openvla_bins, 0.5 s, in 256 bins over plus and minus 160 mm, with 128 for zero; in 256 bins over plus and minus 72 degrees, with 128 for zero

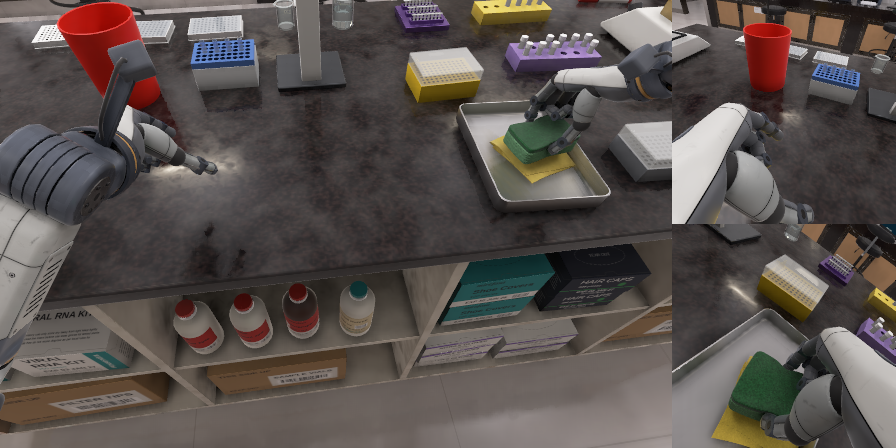R 333 -147 598, -21 62 76, -35 -77 53, 30, tips 15 15 125, 15 77 126, 6 44 72, -10 40 65, -22 40 59. L -199 -100 492, 41 5 91, 73 59 -36, 53, tips 15 0 124, 15 -93 126, 6 -43 74, -10 -41 66, -21 -39 60. Camera 441, 0 -60 -80

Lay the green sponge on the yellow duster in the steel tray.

128 136 140 128 128 128 87 128 121 128 128 136 128 128 128 128 128 128 128 128 128 128 128 128 128 128 128 128 141 128 128 128 128 128 128 128 128 128 128 128 128 128 128 128
